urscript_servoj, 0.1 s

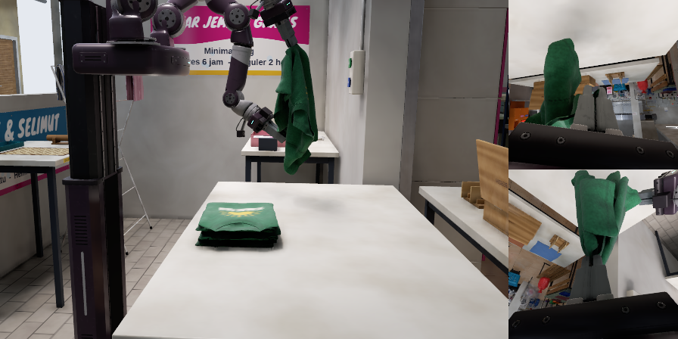R joints -31 15 15 104 -8 16 -15, 478 51 522, 45 22 -86, -75 63 -23, 3. L joints 6 43 76 72 -19 -64 -18, 456 163 212, 79 -22 -58, 39 90 20, 7. Torso joints 979. Base. Camera 472 -1478 400, -7 98 -18, 100 7 1
servoj([-0.5404, 0.2548, 0.2546, 1.8213, -0.1465, 0.2865, -0.2597]) # right
rq_move(246) # right
servoj([0.0993, 0.7418, 1.3194, 1.2514, -0.3312, -1.1196, -0.3125]) # left
rq_move(237) # left
set_torso([0.979])
set_base([0.000, 0.000, 0.0000])

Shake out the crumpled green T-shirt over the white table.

servoj([-0.5286, 0.2546, 0.2646, 1.8343, -0.1208, 0.2554, -0.2696]) # right
rq_move(255) # right
servoj([0.1224, 0.6242, 1.3273, 1.3389, -0.2320, -1.0598, -0.4522]) # left
rq_move(245) # left
set_base([0.000, 0.000, 0.0003])
